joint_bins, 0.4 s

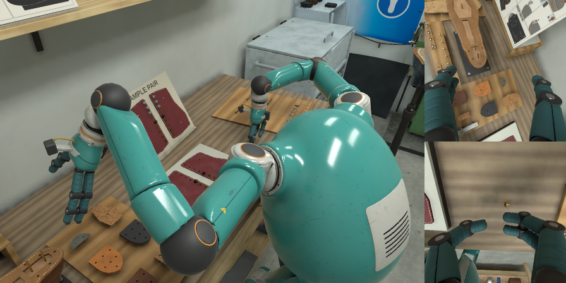R joints 104 60 -67 129 -87 91 -22, 376 -105 876, 0 0 -100, 42 -91 0, 24, tips 0 -22 129, 12 20 130, -12 20 130. L joints 117 146 -62 119 -94 104 -6, 244 625 1129, 20 54 -82, 98 -7 19, 126, tips 0 75 145, 12 -74 147, -12 -74 147. Torso joints 392. Base. Camera -338 676 1611, 64 -50 -58, -62 -79 0

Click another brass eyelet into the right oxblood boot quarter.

117 134 124 132 117 122 123 48 128 128 128 128 128 128 128 128 128 128 128 128 128 128 128 128 255 128 128 128 128 128 128 128 128 128 128 128 128 128
